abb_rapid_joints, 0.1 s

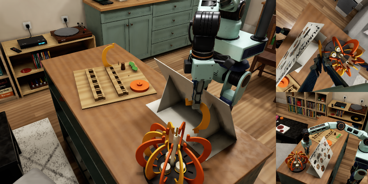R joints -17 60 32 47 -25 79 -104, 603 334 245, -4 3 -100, 59 81 0, 5. Torso joints 458. Base. Camera 1102 723 716, -45 -68 -58, -84 55 0
MoveAbsJ [-16.8,60.1,31.8,47.4,-24.7,78.7,-104.5], vmax, fine, tool0;
g_MoveTo 4.7;
Set_torso [458.4];
Set_base [0.0,0.0,0.0];

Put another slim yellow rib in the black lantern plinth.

MoveAbsJ [-20.8,64.8,32.2,41.2,-30.1,77.9,-119.4], vmax, fine, tool0;
g_MoveTo 0.0;
